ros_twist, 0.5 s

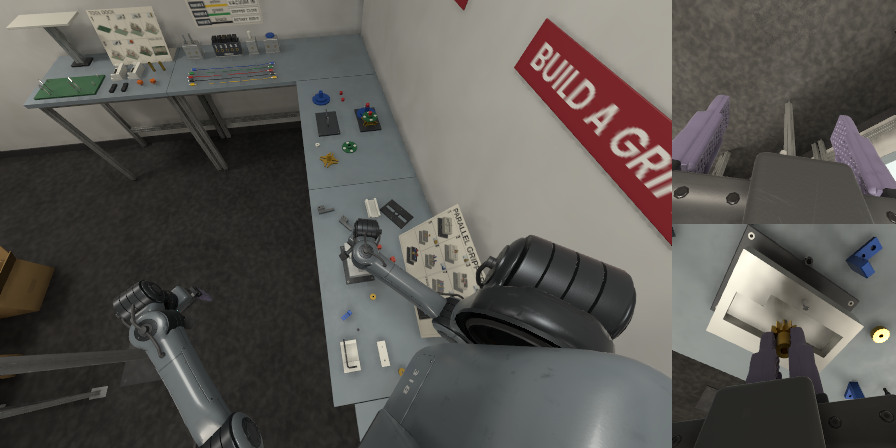R 315 -334 982, 0 0 -100, -100 -1 0, 13. L 587 173 1076, 0 0 -100, 0 -100 0, 94. Base. Camera 200 -49 1811, 29 -35 -89, -77 -64 0

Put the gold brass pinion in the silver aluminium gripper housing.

right_twist: {linear: {x: 0.000, y: 0.008, z: -0.011}, angular: {x: 0.01, y: -0.01, z: -0.02}}
right_gripper: {position: 0.000}
left_twist: {linear: {x: 0.000, y: 0.000, z: 0.000}, angular: {x: 0.00, y: 0.00, z: 0.00}}
left_gripper: {position: 0.094}
cmd_vel: {linear: {x: 0.000, y: 0.000}, angular: {z: 0.000}}
